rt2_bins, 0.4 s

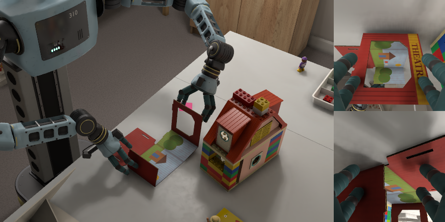R 439 -49 31, 36 45 -82, -84 54 -7, 79, tips 19 -47 131, 19 48 131, -19 47 131, -19 -46 131. L 504 195 119, 0 -59 -81, 100 1 0, 84, tips 18 50 131, 19 -50 131, -19 -51 131, -19 51 131. Base. Camera 1146 -693 1111, -48 56 -67, 75 67 3

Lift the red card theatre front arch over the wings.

0 128 128 128 128 128 128 68 128 128 128 128 128 128 128 128 128 128 127 128 128 125 85 172 128 128 62 128 128 128 128 128 128 128 128 128 128 128 128 128 128 128
